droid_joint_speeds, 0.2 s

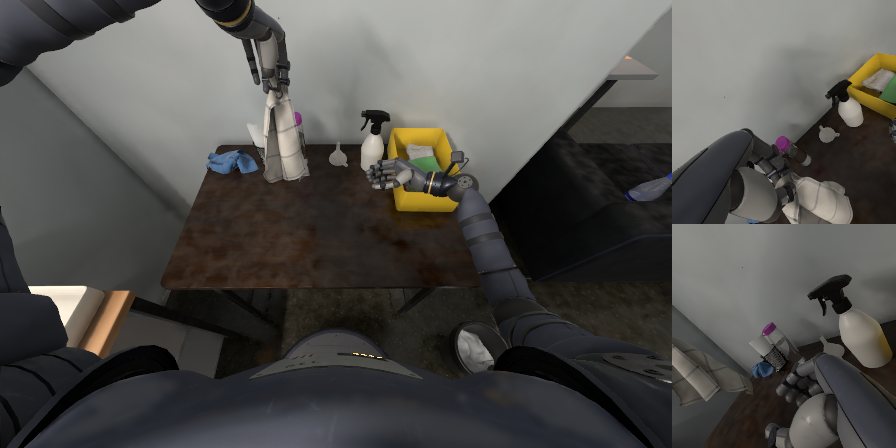R joints 21 25 -13 87 99 -59 13, 556 -103 848, -23 95 -22, 97 23 0, 34, tips 15 22 124, 21 71 125, 4 71 125, -13 72 122, -28 74 109. L joints 111 38 -86 102 79 -81 56, 561 109 1080, 0 0 -100, -99 17 0, 0, tips 16 -43 122, 21 -57 124, 4 -57 125, -12 -53 122, -28 -55 110. Torso joints 604. Base. Head 0 57. Camera 120 0 1301, 54 0 -84, 0 -100 0

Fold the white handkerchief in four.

[0.00, 0.00, 0.00, 0.00, 0.00, 0.00, 0.00, 0.65, 0.000, 0.000, 0.000, 0.000, 0.000, 0.000, 0.000, 0.000, 0.000, 0.000, 0.000, 0.000, 0.000, 0.000, 0.000, 0.00, 0.00, 0.00, 0.00, 0.00, 0.00, 0.00, 1.00, 0.000, 0.000, 0.000, 0.000, 0.000, 0.000, 0.000, 0.000, 0.000, 0.000, 0.000, 0.000, 0.000, 0.000, 0.000, 0.000, 0.000, 0.000, 0.00, 0.00, 0.00]
